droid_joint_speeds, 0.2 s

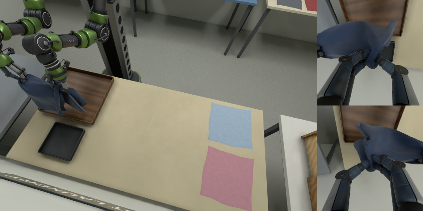R joints -13 26 96 -24 -109 -95, 631 -96 320, 14 35 -93, -23 92 31, 2, tips 0 -8 144, 12 10 146, -12 12 147. L joints -12 26 96 -24 -109 -96, 630 109 322, 15 -34 -93, 22 93 -30, 0, tips 0 13 143, 12 -2 144, -12 -1 146. Torso joints 779. Base. Camera 957 682 1016, -46 -9 -88, -25 97 3

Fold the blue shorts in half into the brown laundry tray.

[0.02, 0.01, -0.13, 0.02, 0.11, 0.03, 1.00, 0.000, 0.000, 0.000, 0.000, 0.000, 0.000, 0.000, 0.000, 0.000, 0.00, 0.01, -0.14, 0.02, 0.11, 0.05, 1.00, 0.000, 0.000, 0.000, 0.000, 0.000, 0.000, 0.000, 0.000, 0.000, 0.000, 0.000, 0.000, 0.00]
